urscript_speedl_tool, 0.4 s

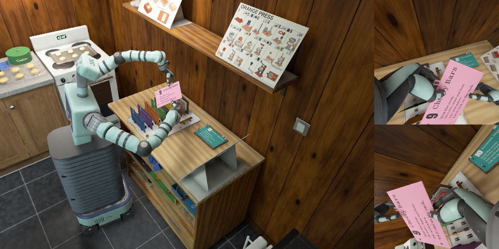R -64 1107 1521, -45 -18 87, 60 66 45, 0, tips 13 35 104, 18 44 105, 1 43 105. L -83 1043 1621, 4 73 -69, -62 -52 -59, 9, tips 13 -28 104, 18 -50 105, 3 -50 106. Base. Camera 1391, 2 65 76, 100 -3 0

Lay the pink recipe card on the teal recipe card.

speedl(in_tool([0.000, 0.003, -0.015, -0.01, 0.01, 0.01]), a=5) # right
rq_move(255) # right
set_thumb([0.000, 0.000, 0.000]) # right
set_index([0.000, 0.000, 0.000]) # right
set_middle([0.000, 0.000, 0.000]) # right
speedl(in_tool([-0.001, -0.001, -0.015, 0.00, 0.00, 0.00]), a=5) # left
rq_move(221) # left
set_thumb([0.000, -0.002, 0.002]) # left
set_index([0.000, 0.000, 0.000]) # left
set_middle([0.002, 0.000, 0.000]) # left
set_base([0.000, 0.000, 0.000])
